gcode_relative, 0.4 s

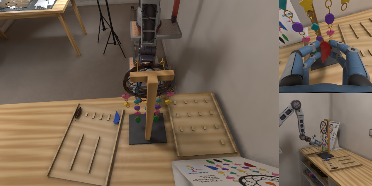R 803 -76 978, 85 -15 -50, -23 -97 -11, 23, tips 19 -21 145, 18 19 146, -18 20 146, -18 -20 146. Base. Camera 1146 -105 1551, -56 1 -83, 6 100 -2

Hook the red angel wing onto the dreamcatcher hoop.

G91 G1 X10.8 Y65.1 Z26.5 A0.3 B-9.2 C2.2 S8.7
